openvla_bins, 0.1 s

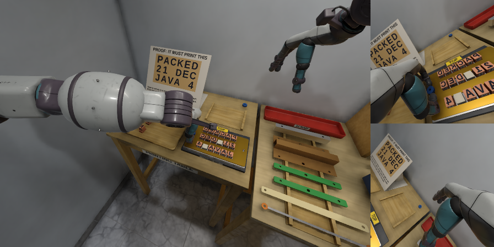R 343 -163 492, 0 70 72, -5 -71 70, 119, tips 21 -14 152, 30 130 154, 6 130 154. L 28 44 604, 0 70 72, -25 69 -68, 14, tips 26 -33 133, 26 -80 135, 8 -55 90. Base. Head -3 46. Camera 494, 0 -70 -72

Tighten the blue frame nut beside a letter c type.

128 128 128 128 128 128 255 128 128 128 128 128 128 128 128 128 128 128 128 128 128 128 14 129 126 128 129 131 128 128 128 128 128 128 128 128 128
